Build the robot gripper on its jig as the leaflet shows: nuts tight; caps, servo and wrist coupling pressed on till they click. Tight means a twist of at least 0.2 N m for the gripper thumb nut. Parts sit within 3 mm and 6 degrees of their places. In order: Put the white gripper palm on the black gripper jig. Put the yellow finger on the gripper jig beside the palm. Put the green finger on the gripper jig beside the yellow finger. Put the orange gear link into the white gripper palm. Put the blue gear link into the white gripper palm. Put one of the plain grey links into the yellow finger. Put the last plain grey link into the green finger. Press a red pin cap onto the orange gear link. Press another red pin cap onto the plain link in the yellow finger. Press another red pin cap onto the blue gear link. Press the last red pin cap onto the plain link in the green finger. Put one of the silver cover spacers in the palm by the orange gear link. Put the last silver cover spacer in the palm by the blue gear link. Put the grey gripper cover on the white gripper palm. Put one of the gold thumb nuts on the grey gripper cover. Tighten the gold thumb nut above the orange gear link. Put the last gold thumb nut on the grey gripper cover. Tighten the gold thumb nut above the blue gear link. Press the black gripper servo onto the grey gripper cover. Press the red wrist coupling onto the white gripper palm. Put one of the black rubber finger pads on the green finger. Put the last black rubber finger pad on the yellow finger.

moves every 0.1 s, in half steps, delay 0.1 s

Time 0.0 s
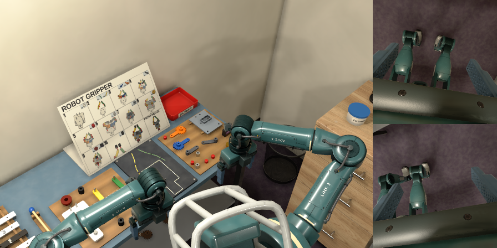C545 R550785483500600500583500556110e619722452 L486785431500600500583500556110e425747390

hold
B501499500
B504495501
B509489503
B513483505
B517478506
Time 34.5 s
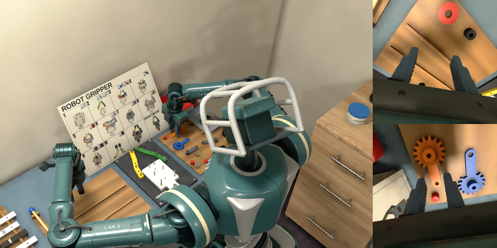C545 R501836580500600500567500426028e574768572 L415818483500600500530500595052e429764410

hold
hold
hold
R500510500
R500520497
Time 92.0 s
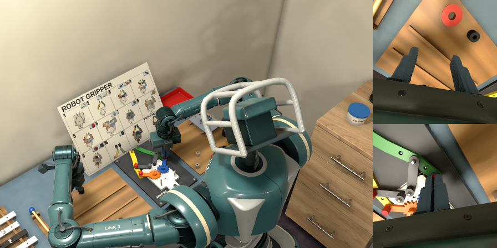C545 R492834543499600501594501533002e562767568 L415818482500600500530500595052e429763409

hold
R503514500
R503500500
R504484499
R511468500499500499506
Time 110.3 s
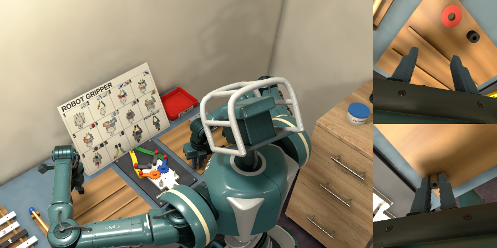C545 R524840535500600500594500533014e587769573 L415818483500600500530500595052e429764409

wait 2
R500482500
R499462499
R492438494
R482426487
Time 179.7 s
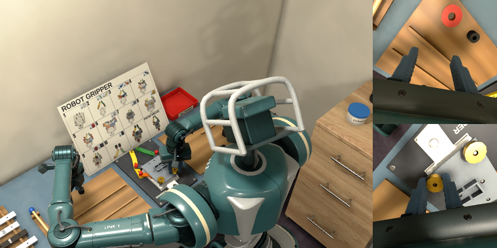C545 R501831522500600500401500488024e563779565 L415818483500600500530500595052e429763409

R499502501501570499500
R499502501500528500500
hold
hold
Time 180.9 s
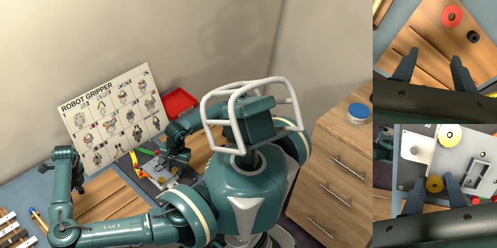C545 R501832522500600500404500527032e563781565 L415818483500600500530500595052e429763409

R500500500500384500500
R500500500500384500500
R500500500500384500500
R500500500500382500500e497474506
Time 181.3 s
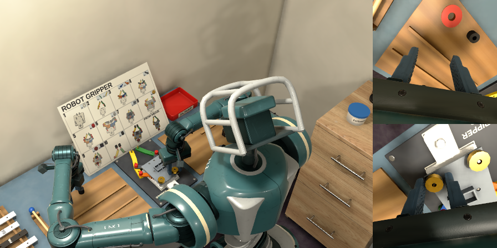C545 R501832522500600500415500448032e562778566 L415818483500600500530500595052e429763409

R500500500500382500500
R500500500500384500500
R500500500500384500500
R499498501500384500500
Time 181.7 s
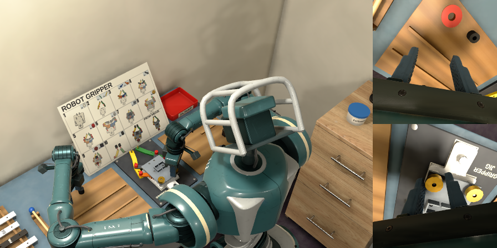C545 R501832522500600500483500402032e562773567 L415818483500600500530500595052e429763409

R500500500500384500500
R500500500500382500500
R500500500500382500500
R500500500500384500500
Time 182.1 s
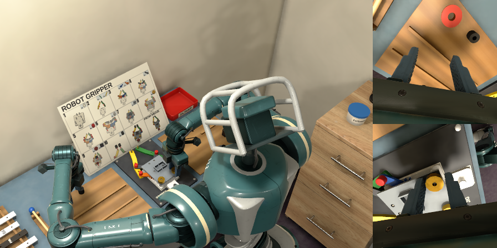C545 R501832522500600500562500422032e561770567 L415818483500600500530500595052e429763409

R500500500500384500500
R500498500500384500500
R500498500499382499500
R500500497499382499500
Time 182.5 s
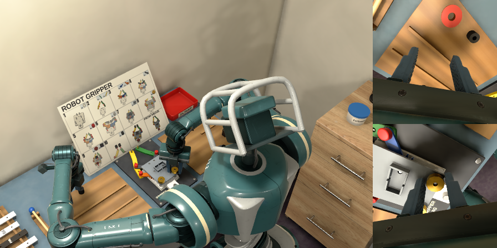C545 R501832522500600500600500494032e561768567 L415818483500600500530500595052e429763409

R499500499500384500500
R500500500500384500500
R500500500500384500500e499484501
R500500500500384500500
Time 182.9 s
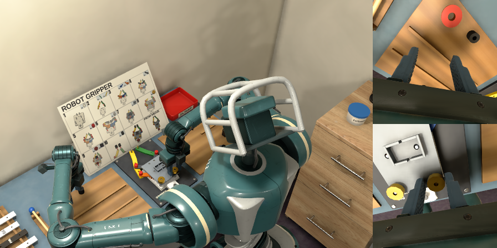C545 R501831522501600500570500571032e560766567 L415818483500600500530500595052e429763409

R500498500500382500500
R500500500500382500500
R500500500500390500482
R500500500500430500500
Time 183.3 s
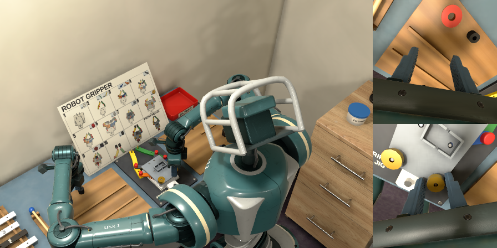C545 R501831522500600500493500600032e560763567 L415818483500600500530500595052e429763409

hold
hold
R499500501500508500500
R500500500500548500500
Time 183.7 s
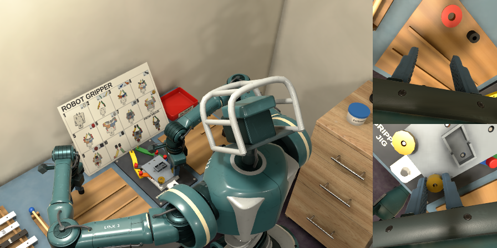C545 R501831522500600500463500593024e560763567 L415818483500600500530500595052e429763409

R500500500500590500500
R501500501500612500500
R501502501500616500500
R500502500500616500500e499504499
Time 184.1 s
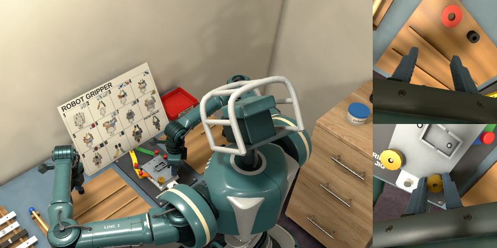C545 R501831522500600500515500599024e560764567 L415818483500600500530500595052e429763409

R500502500500616500500
R499500499500618500500
R499500499500618500500
R500500500500616500500
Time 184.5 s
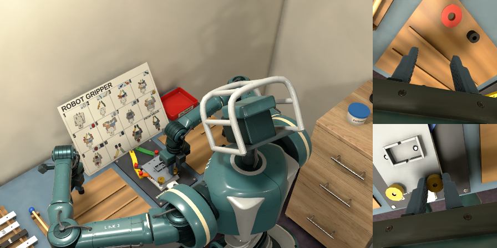C545 R501831522500600500584500554024e561765567 L415818483500600500530500595052e429763409

R499502499500616500500
R499502499500618500500
R499502499500618500500
R499502499500616500500
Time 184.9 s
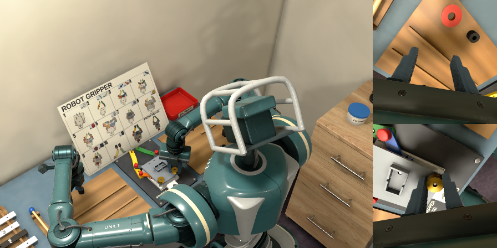C545 R502831522500600500596500473024e561768567 L415818483500600500530500595052e429763409

R499502499500616500500
R497502500500618500500
R497502500500618500500
R497502500500616500500e497508497
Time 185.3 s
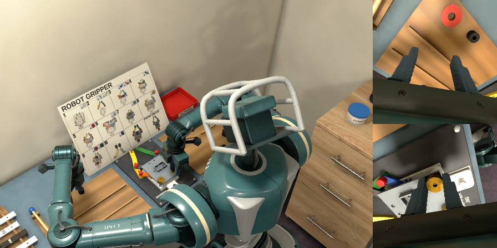C545 R502832522500600500544500410024e562771567 L415818483500600500530500595052e429763409

R497502500500616500500
R497502500500618500500
R496502501500618500500
R496502501500618500500
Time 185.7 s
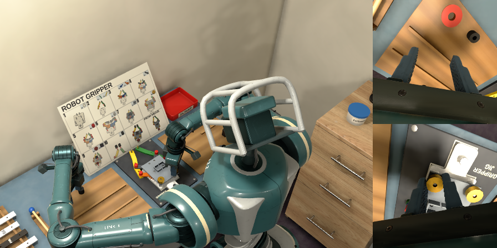C545 R502832522500600500462500408024e562774567 L415818483500600500530500595052e429763409

R497502503500618500500
R499502501500616500500
R499502501500616500500
R499502501500618500500
